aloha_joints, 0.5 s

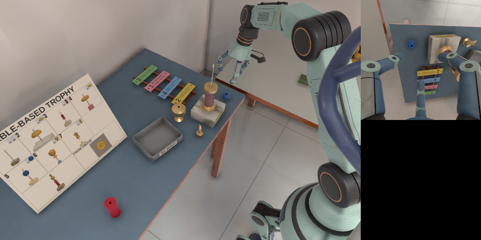R joints 37 32 80 20 63 -110, 468 -294 166, 9 18 -98, 43 88 20, 76, tips 0 -46 146, 40 23 146, -40 23 147. Torso joints 230. Base. Camera 131 526 976, 36 -49 -79, -81 -59 0
[0.642, 0.562, 1.405, 0.342, 1.096, -1.914, 0.53, 0.000, -0.046, 0.146, 0.040, 0.023, 0.146, -0.040, 0.023, 0.147, 0.230, 0.000, 0.000, 0.000]

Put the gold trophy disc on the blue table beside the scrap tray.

[0.595, 0.422, 1.579, 0.552, 1.080, -1.868, 0.54, 0.000, -0.046, 0.147, 0.040, 0.023, 0.146, -0.039, 0.023, 0.147, 0.230, 0.000, 0.000, 0.000]
